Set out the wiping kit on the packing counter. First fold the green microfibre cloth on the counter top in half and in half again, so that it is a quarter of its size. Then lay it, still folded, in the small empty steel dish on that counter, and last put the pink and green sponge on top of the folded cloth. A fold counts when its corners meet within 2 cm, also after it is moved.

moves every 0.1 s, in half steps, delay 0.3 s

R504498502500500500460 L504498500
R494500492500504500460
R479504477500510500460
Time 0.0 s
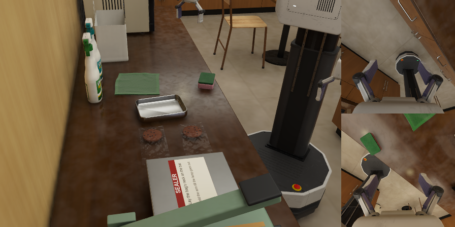C534 R522614597500600500419500558096e531527669 L617619438500600500419500559096e659527494

R457510455502520500460
R438516434502526500478
R427520420500530502500
R423522417500532502500
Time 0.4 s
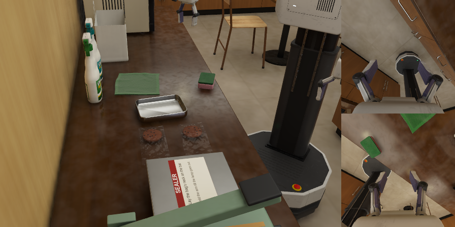C534 R518615592500600501423500564044e532520658 L618619438500600500419500558096e659528494

R423524419498534502500
R425526422498534502500
R425526422498534504500
R425526420500534504500
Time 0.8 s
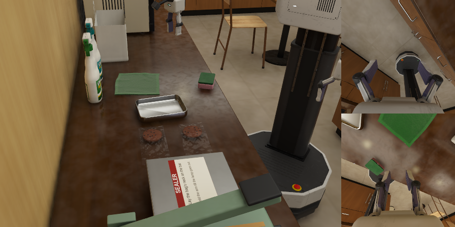C534 R502620576501600502439499579038e532515628 L617620437500600500419500559096e659527494

R425528420500538504500
R425530420500540502500
R428530424500542502500
R432528430500546504500
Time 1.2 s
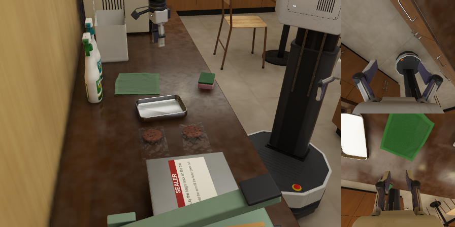C534 R486626560500600503460497592038e531525604 L618619438500600500419500558096e659527495

R444522440498540504500
R457516455498528504500
R475510473498516502500
hold
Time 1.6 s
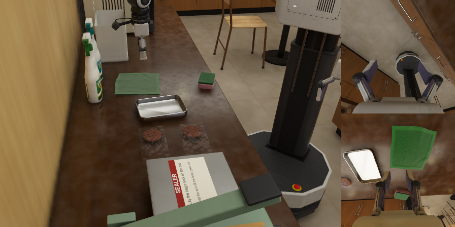C534 R472632545501600504489496599038e529545587 L617619438500600500419500559096e659527495

R502498500
hold
hold
hold
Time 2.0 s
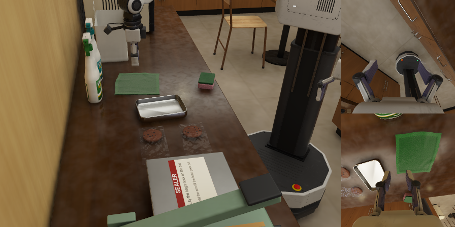C534 R468634541501600504496496600038e529553584 L617619438500600500419500559096e659527495

hold
R506496504
R508496504
R508494504
hold
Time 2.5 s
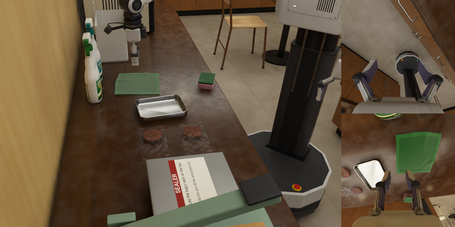C534 R468634541500600503496497600038e529553584 L617619438500600500419500559096e659527495

hold
hold
R504502502 L502502502
R504510502e500526494 L504512502e496524496
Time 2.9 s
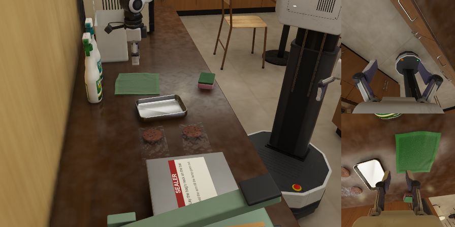C534 R469633541500600503496497600038e529552584 L618619438500600500419500559096e659527495

R506524502e500540494 L504526502e496538496
R506538502e500554494 L504540502e496552494
R504550502e500564492 L502552500e496560494
R504552502e500564492 L502552500e496560494
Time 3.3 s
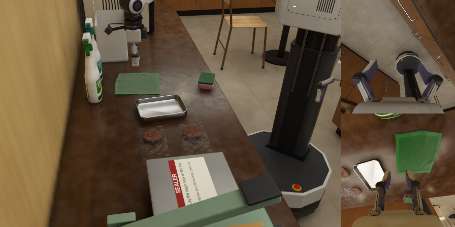C534 R469636541500600503496497600038e529554584 L618622438500600500419500559096e659529495

R504544502e500560494 L504546502e496556494
R504542502e500558494 L504542502e498554496
R504538502e500556494 L504538502e498554496
R504538502e500556494 L504540502e496554496
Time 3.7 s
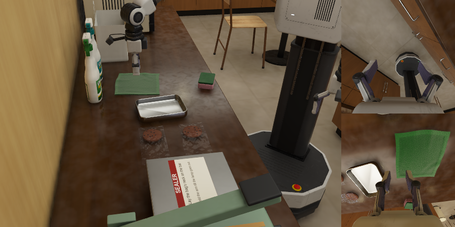C534 R469646541500600504496496600038e529562584 L617632438500600500419500559096e658537494

R504538502e500556494 L504542502e496554496
R504540502e500556494 L504542500e496554496
R504538502e500554494 L502538500e496552496
R504534502e500552494 L502536502e498550496
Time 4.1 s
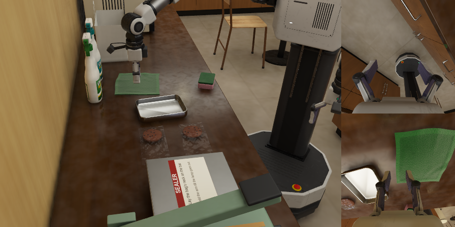C534 R469655541500600503496497600038e529573584 L618641438500600500419500559096e658548494

R504526502e502546496 L502528502e498546498
R504512502e502534496 L504514502e500534498
hold
hold
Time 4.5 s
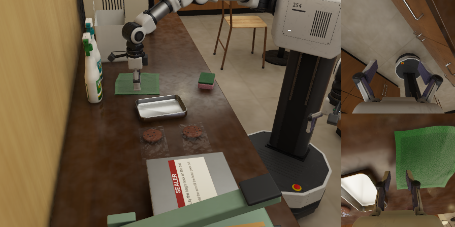C534 R469663541500600503496497600038e529581584 L617649438500600500419500559096e658556494

R506498502
hold
hold
R504500502
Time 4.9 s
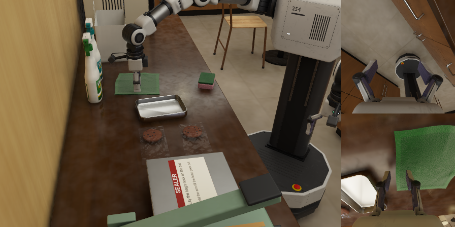C534 R469663541500600503496497600038e529582584 L618649438500600500419500559096e659557495

R502504502500502502500
R502508504
R502510504
R502510504
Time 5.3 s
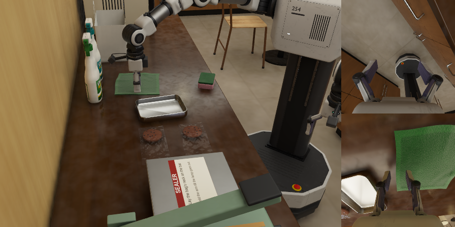C534 R469664541500600503496497600038e529582584 L618649438500600500419500559096e659557495

R502510502
R502510502
R502508502
R502508502
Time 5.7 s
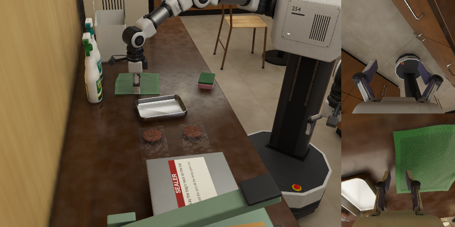C534 R468666542500600504497496600038e529583584 L618649438500600500419500559096e659557495

R502510502
R504510502
R504510502
R504508502
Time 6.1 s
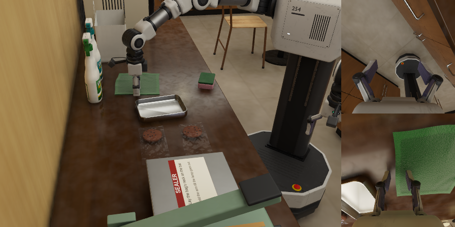C534 R468669542500600503497497600038e528586584 L618649438500600500419500559096e659557495

R504496502
R504496502
hold
hold
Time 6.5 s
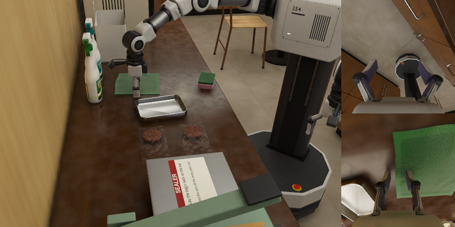C534 R468670542499600504497496600039e528587584 L618649438500600500419500559096e659557495

hold
hold
R504500502500502500495
R504502502500502500487
hold
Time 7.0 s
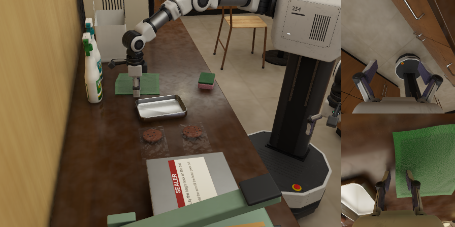C534 R468670542500600504497496600038e528587584 L618649438500600500419500559096e659557495

R504502500500500502491
R504502498
R504502498500500500492
R504502498
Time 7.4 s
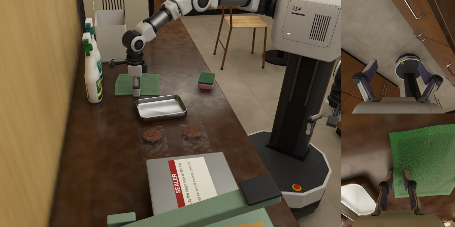C534 R468669542499600504498496600017e528587584 L618649438500600500419500559096e659557495

R504504498500498500495
R504502500500498500495
hold
hold
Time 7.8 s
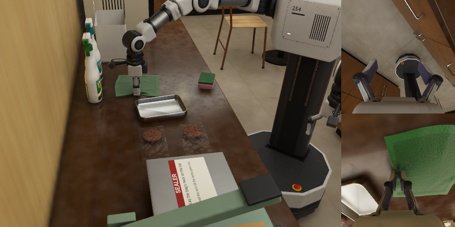C534 R468669541499600504497496600005e529587583 L618649438500600500419500559096e659557495

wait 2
R504486506496500500500
R504466512490500500500
R501446526478500499500
R503438540466500499500
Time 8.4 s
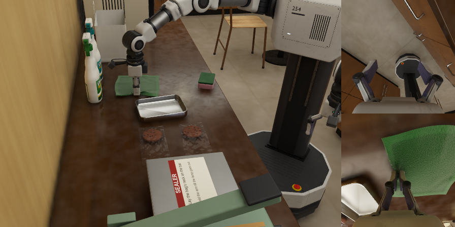C534 R468669541499600504497496600005e528586583 L618649438500600500419500559096e659557495

R502446552460500497500
R500464558458500497500
R498484564458500497500
R500498566458500497500
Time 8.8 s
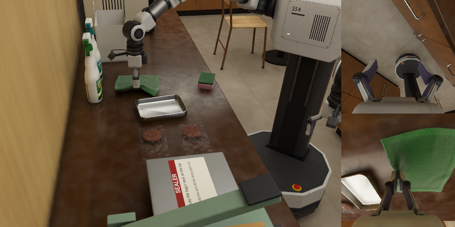C534 R468661545499600490497510599005e527573594 L617650438500600500419500559096e659557495

R500510570458500497500
R500520572460500499500
R500530568466500499500
R502534560474500499500
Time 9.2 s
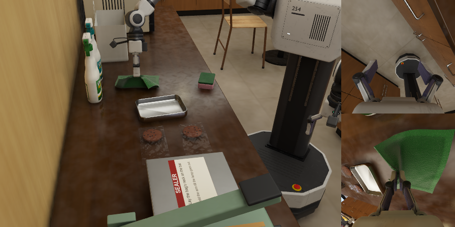C534 R467657558502592462498539592005e521565619 L618649438500600500419500559096e659557495

R503528544484500499500
R503520530
R503510516
hold
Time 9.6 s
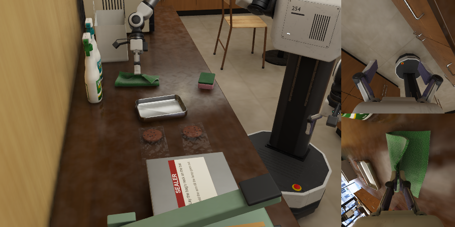C534 R466664572503579439498561579005e517574644 L617649438500600500419500559096e659557494

hold
hold
hold
hold
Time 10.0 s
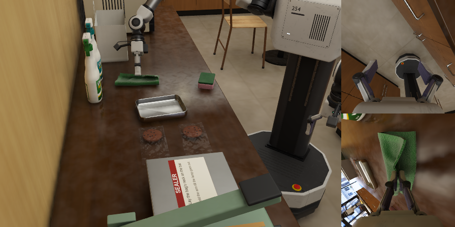C534 R466666575503578438498562578005e517575645 L618650438500600500419500559096e659557494

R502494500
hold
hold
hold
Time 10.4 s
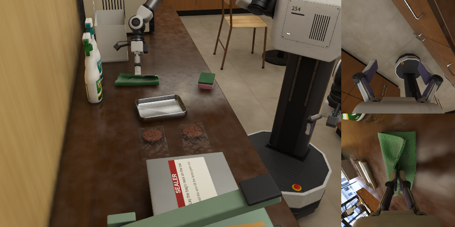C534 R466666575503579438498562579005e517575645 L617649438500600500419500559096e659557494

R504496508
R504494514
hold
R504496506
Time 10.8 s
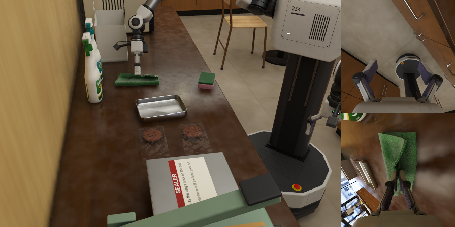C534 R466666575503579438498562579005e517575646 L618649438500600500419500559096e659557494

hold
hold
hold
hold
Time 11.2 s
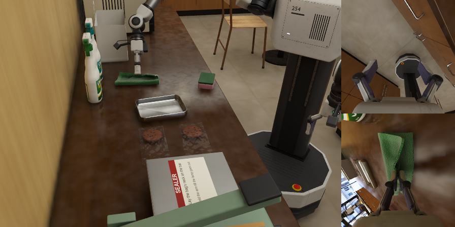C534 R466666577503579438498562579005e517576647 L618649438500600500419500559096e659557494

hold
hold
R504496502500500500523
hold
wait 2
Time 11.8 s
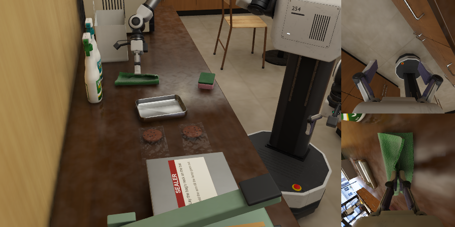C534 R466666577503579438498562579005e517576647 L618649438500600500419500558096e659557494

hold
hold
hold
hold
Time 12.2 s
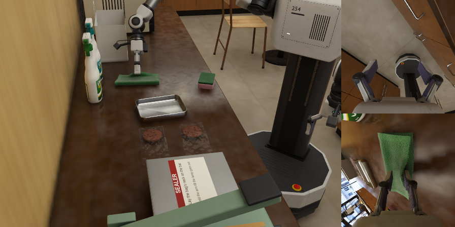C534 R466666577503579438498562579028e517576647 L618649438500600500419500559096e659557494

R506478512
R509462522502502498517
R517454521508514492500
R528458513515528482500
R534466501521540477500
R536476493525546475500
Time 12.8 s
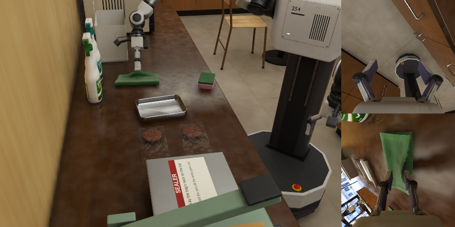C534 R467660580502580440502560580043e519574654 L617649438500600500419500559096e659557494

R538482489525550477500
R540486487525552479500
R544492485523554481500
R544496485523554481500
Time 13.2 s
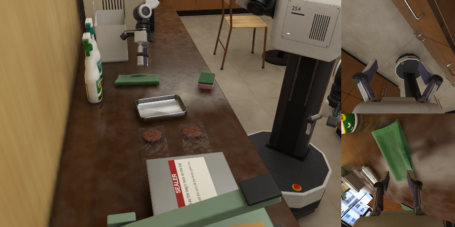C534 R474655579499588453536544582045e521568654 L618650438500600500419500558096e659557494

R543500483521554485500
R539504483520554487500
R534508485520556489500
R532512487520558491500
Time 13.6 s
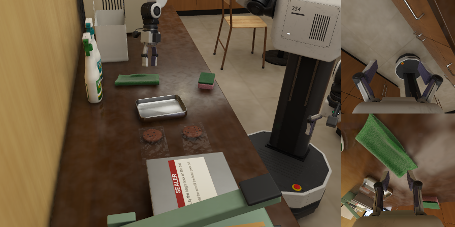C534 R482655575496595468569526568045e524559645 L618649438500600500419500559096e659557494

R526514489520558495500
R520516491518556497500
R514518494516552499500
R510518496514544500500
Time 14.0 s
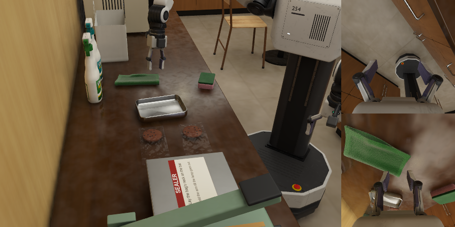C534 R487657572492599485592513538045e526553631 L618649438500600500419500559096e659557495

R508516498510532500500
R506516500506520500500
hold
R502502502
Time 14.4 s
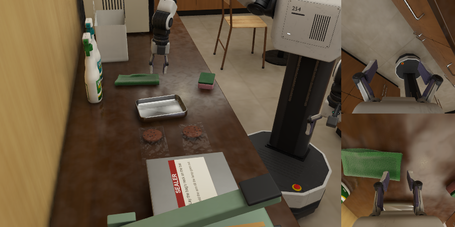C534 R489662571490599498599510509045e528553619 L618649438500600500419500559096e659557495

R502498502500500502500
hold
hold
R504496500
